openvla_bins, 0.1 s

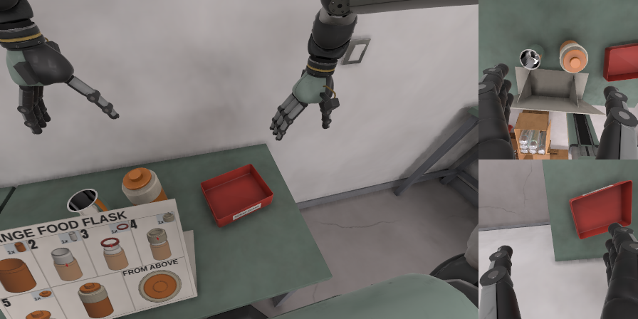R 171 -89 539, -3 70 72, -97 15 -18, 126, tips 0 -75 145, 23 74 147, 0 74 147, -23 74 147. L -368 -96 446, -1 69 72, 97 -17 17, 126, tips 0 75 145, 23 -73 147, 0 -73 147, -23 -73 147. Base. Camera 657, 0 -68 -73

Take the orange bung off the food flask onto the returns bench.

140 140 127 123 125 136 255 128 128 128 128 128 128 128 128 128 128 128 128 131 131 132 126 127 130 255 128 128 128 128 128 128 128 128 128 128 128 128 128 128 128
